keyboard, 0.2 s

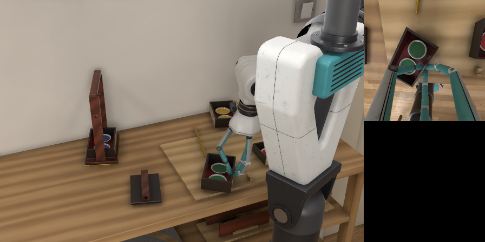R 136 836 1158, -15 99 2, 97 15 -16, 0, tips 0 -7 199, 3 5 199, -4 5 198. Base. Camera 878, -1 50 87, 100 1 0

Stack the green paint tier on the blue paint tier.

> r6 z36
